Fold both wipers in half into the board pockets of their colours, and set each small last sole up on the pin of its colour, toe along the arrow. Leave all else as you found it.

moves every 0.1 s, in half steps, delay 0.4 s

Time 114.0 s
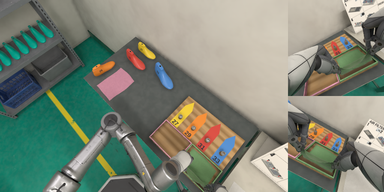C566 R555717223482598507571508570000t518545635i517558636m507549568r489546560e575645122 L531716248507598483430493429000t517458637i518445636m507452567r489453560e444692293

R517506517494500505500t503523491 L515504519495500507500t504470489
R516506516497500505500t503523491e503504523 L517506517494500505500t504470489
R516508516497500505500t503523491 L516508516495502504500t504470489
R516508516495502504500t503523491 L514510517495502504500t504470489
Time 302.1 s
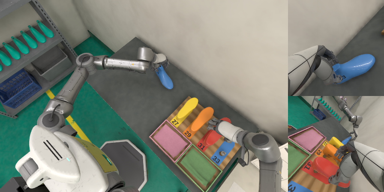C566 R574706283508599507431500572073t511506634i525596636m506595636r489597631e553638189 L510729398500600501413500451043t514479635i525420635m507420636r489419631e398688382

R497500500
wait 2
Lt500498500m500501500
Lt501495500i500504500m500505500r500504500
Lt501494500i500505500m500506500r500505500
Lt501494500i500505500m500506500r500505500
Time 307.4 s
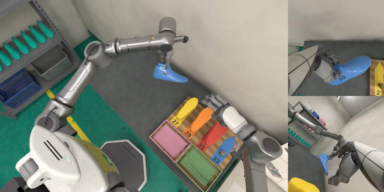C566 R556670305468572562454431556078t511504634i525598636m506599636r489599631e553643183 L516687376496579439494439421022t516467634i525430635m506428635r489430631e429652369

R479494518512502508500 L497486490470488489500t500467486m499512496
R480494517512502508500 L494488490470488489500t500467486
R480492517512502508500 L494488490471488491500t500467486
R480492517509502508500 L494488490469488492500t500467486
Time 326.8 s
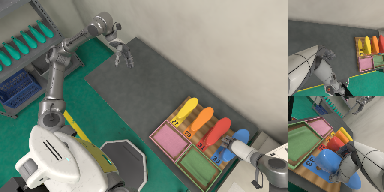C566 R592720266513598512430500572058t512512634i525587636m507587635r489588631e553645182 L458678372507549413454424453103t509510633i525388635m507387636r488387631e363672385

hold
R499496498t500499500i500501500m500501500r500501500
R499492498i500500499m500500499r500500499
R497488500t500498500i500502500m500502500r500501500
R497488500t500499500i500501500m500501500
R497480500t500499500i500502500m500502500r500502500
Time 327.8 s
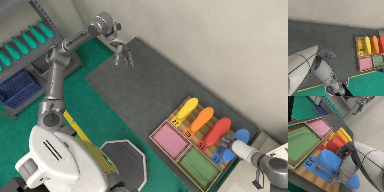C566 R592718265513598512430500572072t511507634i525596635m507595635r489596632e553644181 L458678372507549413454424453103t509510633i525388635m507387636r488387631e363672385

R498462501t500499500
R497470500
hold
hold
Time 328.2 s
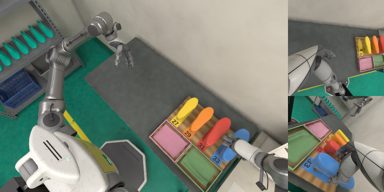C566 R592711265513598512430500572075t511506634i525596635m507596635r489597632e552643180 L458678372507549413454424453103t509510633i525388635m507387636r488387631e363672385

hold
hold
hold
R499500498
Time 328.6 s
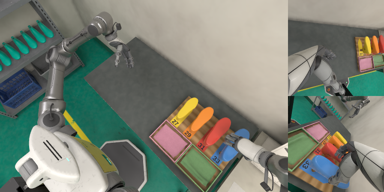C566 R592706265513598512430500572076t511505634i525597635m507597635r489598632e551642180 L458678372507549413454424453103t509510633i525388635m507387636r488387631e363672385

hold
R497500500
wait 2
R497496500
R496486498
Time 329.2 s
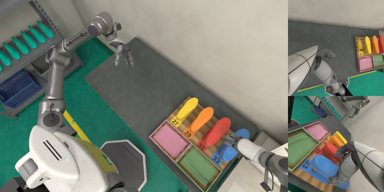C566 R592706265513598512430500572076t511505634i525597635m507597635r489598632e551642180 L458678372507549413454424453103t509510633i525388635m507387636r488387631e363672385

R495474497t500499500i500501500m500501500r500501500
R492462494
R491452492t500498500i500502500m500502500r500502500e494484500
R485450489t500497500i500503500m500503500r500503500
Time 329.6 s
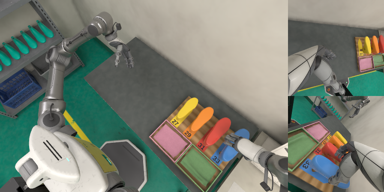C566 R592706265513598512430500572076t511505634i525597635m507597635r489598632e551642180 L458678372507549413454424453103t509510633i525388635m507387636r488387631e363672385

R480450486t500498500i500501500m500501500r500502500
R475454480t499496500i500504500m500504500r500504500
R469458476t500498500i500502500m500502500r500502500
R466458476t499496500i500505500m500505500r500504500
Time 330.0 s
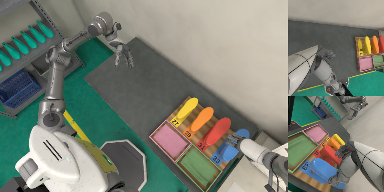C566 R591698264513598512430500572079t511504634i525599635m507599635r488599632e550640178 L458678372507549413454424453103t509510633i525388635m507387636r488387631e363672385

R468458478t500498500i500502500m500502500r500502500
R468458478t499495500i500504500m500505500r500505500
R468460478t500498500i500501500m500502500r500502500
R473468481t499496500i500504500m500505500r500505500
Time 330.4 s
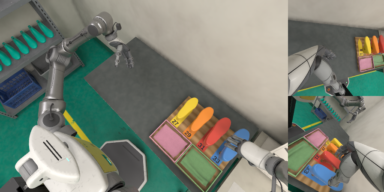C566 R584687259513598512430500572087t510500634i525603635m507603635r488603632e546639170 L458678372507549413454424453103t509510633i525388635m507387636r488387631e363672385

R480476486t499494499i500506500m500506500r500506500
R489486493
hold
hold
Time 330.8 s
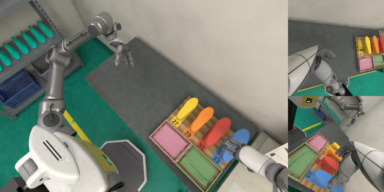C566 R579680255513598512431501572095t510496634i525606635m507606635r488607632e543639166 L458678372507549413454424453103t509510633i525388635m507387636r488387631e363672385

hold
hold
hold
hold
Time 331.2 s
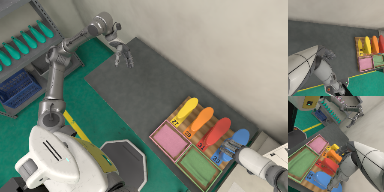C566 R577678254513598512430500572104t509490633i525612635m507612635r488613632e542639164 L458678372507549413454424453103t509510633i525388635m507387636r488387631e363672385

hold
hold
hold
hold
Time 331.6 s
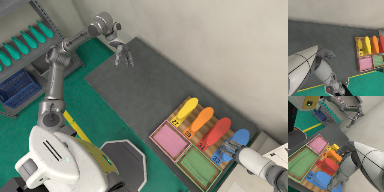C566 R577678254513598512430500572104t509490633i525612635m507612635r488613632e542639164 L458678372507549413454424453103t509510633i525388635m507387636r488387631e363672385

hold
hold
hold
hold
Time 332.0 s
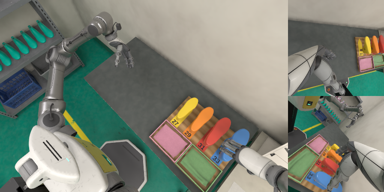C566 R577678254513598512430500572104t509490633i525612635m507612635r488613632e542639164 L458678372507549413454424453103t509510633i525388635m507387636r488387631e363672385

done
